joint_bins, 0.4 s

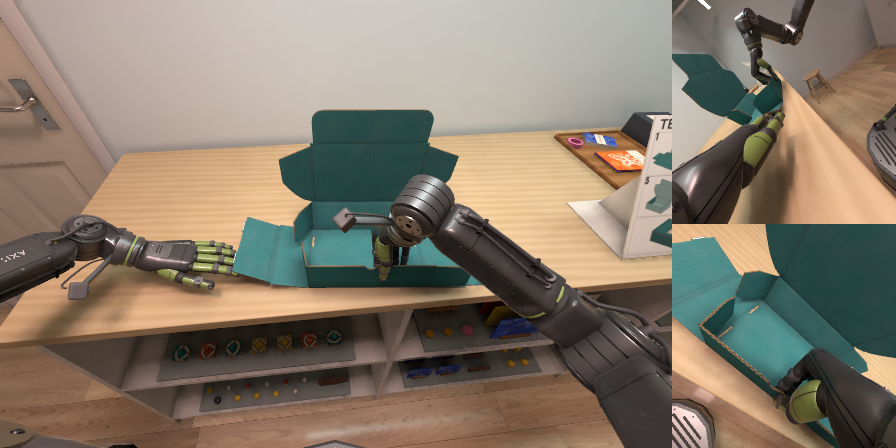R joints 56 16 -59 103 43 -100 50, 447 -3 904, -25 -6 -97, 92 29 -26, 0, tips 15 38 124, 21 51 126, 5 51 125, -12 48 120, -27 48 109. L joints 19 79 -42 88 -40 60 86, 378 364 836, 6 -29 -95, -30 91 -30, 29, tips 55 -103 75, 27 -143 97, 4 -153 103, -18 -145 97, -39 -122 85. Torso joints 412. Base. Head 12 46. Camera 99 19 1383, 68 14 -72, 20 -98 0

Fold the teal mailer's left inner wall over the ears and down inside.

128 128 128 128 128 128 128 0 128 128 128 128 128 128 128 128 128 128 128 128 128 128 128 132 135 130 139 128 127 139 81 128 128 128 128 128 128 128 128 128 128 128 128 128 128 128 128 128 128 128 128 128
